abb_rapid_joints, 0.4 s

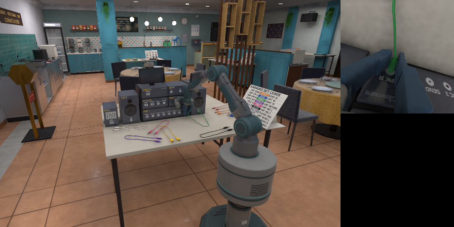R joints -17 42 84 -4 40 12, 697 194 841, 26 3 -97, -14 99 -1, 13. Torso joints 65. Base. Camera -973 705 1511, 91 -20 -36, -22 -98 -1
MoveAbsJ [-17.2,41.8,83.5,-4.1,39.9,11.8], vmax, fine, tool0;
g_MoveTo 13.4;
Set_torso [64.9];
Set_base [0.0,0.0,0.0];

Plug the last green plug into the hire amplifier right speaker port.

MoveAbsJ [-17.1,42.5,82.0,-3.9,40.3,11.1], vmax, fine, tool0;
g_MoveTo 0.0;
